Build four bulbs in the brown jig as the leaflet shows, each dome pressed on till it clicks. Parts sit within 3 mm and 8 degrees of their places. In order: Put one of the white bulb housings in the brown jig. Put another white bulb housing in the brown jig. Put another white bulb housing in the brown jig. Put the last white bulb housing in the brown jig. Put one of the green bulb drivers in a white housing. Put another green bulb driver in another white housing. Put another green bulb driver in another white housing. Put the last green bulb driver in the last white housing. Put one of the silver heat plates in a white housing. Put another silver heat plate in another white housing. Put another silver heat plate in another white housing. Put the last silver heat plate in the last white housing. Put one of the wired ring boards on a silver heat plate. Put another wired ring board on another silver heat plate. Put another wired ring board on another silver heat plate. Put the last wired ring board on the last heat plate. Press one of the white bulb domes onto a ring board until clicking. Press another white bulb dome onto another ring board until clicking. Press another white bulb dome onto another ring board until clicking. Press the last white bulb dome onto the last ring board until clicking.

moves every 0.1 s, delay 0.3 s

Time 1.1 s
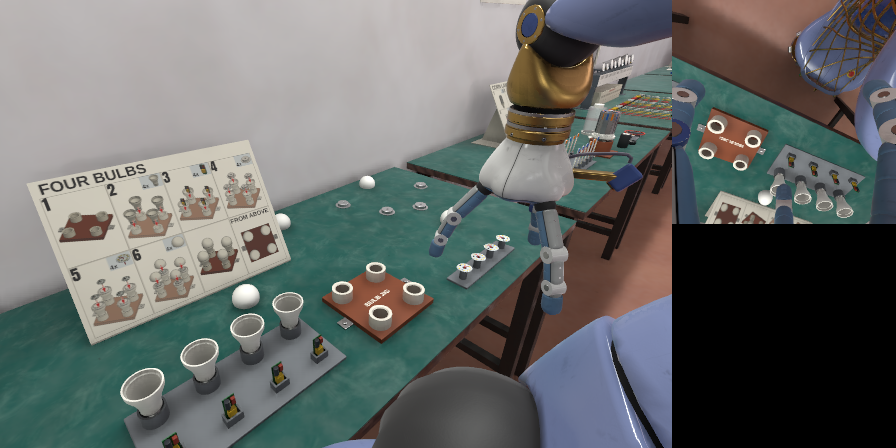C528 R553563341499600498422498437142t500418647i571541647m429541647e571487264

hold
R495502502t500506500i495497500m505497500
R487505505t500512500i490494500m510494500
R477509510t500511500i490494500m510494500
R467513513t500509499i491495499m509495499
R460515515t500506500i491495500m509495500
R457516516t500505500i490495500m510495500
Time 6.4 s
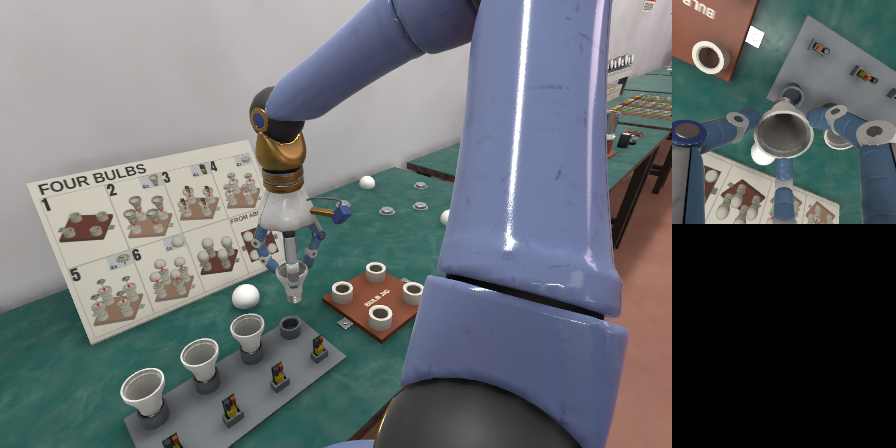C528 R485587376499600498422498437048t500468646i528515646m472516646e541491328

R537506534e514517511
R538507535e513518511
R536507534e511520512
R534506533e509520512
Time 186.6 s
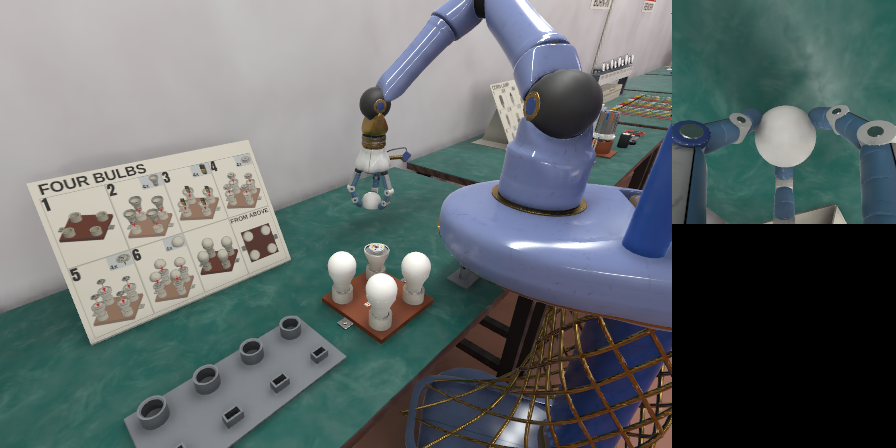C528 R525601466500600499468499405048t500470646i529516646m472516646e582481475

R470489456e472486494
R470489456
R470490456
R470491457
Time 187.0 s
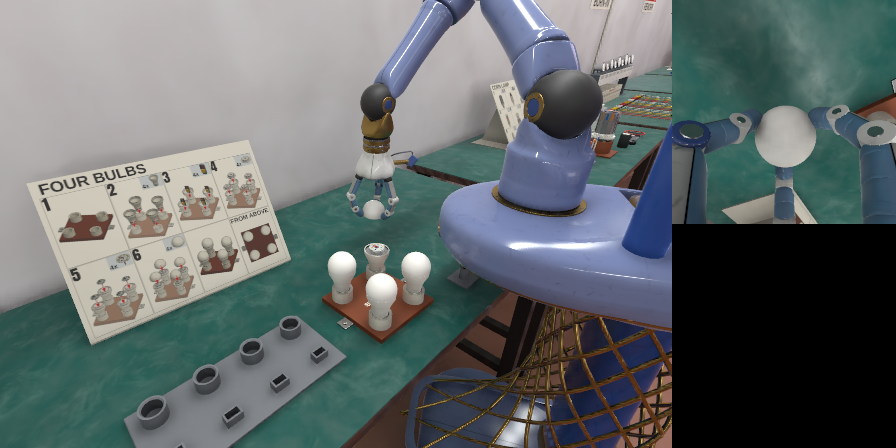C528 R524596442500600499468499405048t500470646i529516646m472516646e573473466

R472493461
R479499471
R487505482
R494505492
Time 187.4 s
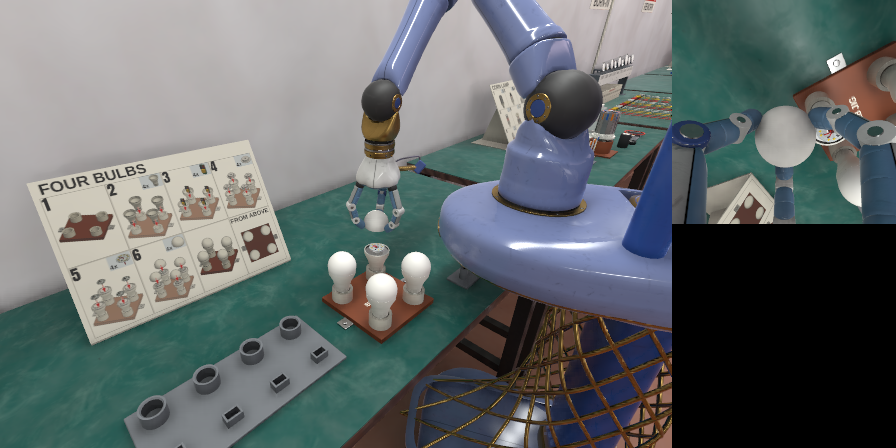C528 R523592419500600499468499405048t500470646i529516646m472516646e562470457

hold
hold
hold
R501505500
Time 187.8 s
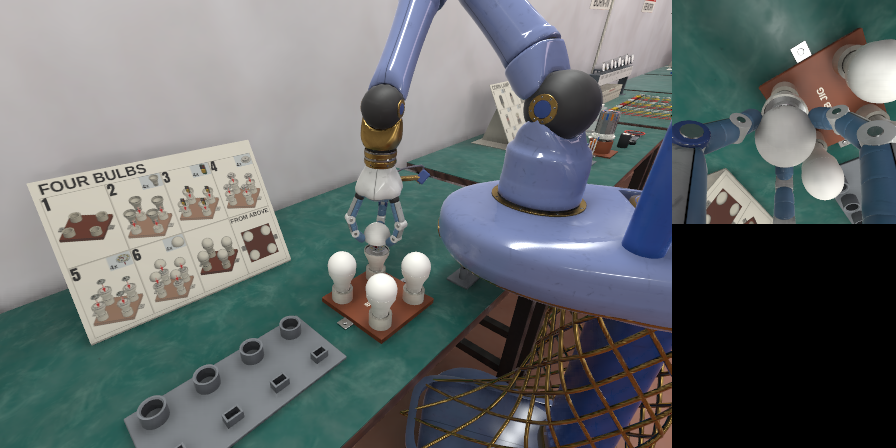C528 R522593410500600499468499405048t500470646i529516646m472516646e557471455

R501510500
R501511500m516491494e492504503
R500510500
R500508500
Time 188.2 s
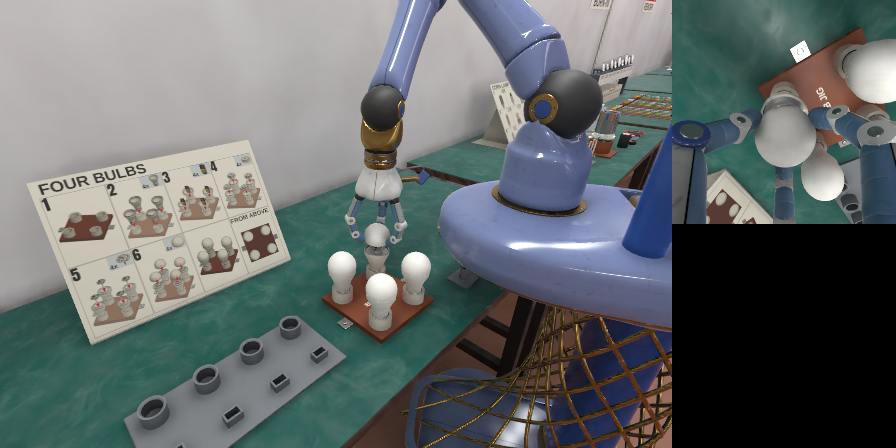C528 R523595411501600498468499405048t500470646i529516646m472516646e556472455

R500507501e500509507
R500505500e502510509
R500504500e502509508
R500504500
